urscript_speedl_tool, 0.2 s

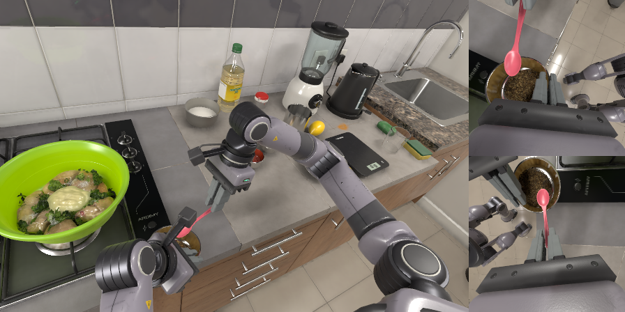R 36 475 346, -19 96 -20, -62 4 79, 11. L 2 538 242, 43 80 43, 69 2 -72, 8. Camera 624, 12 68 72, 99 -17 0

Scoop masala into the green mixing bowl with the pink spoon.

speedl(in_tool([0.022, 0.007, 0.028, 0.09, -0.27, -0.17]), a=5) # right
rq_move(255) # right
speedl(in_tool([0.000, 0.000, 0.000, 0.00, 0.00, 0.00]), a=5) # left
rq_move(255) # left
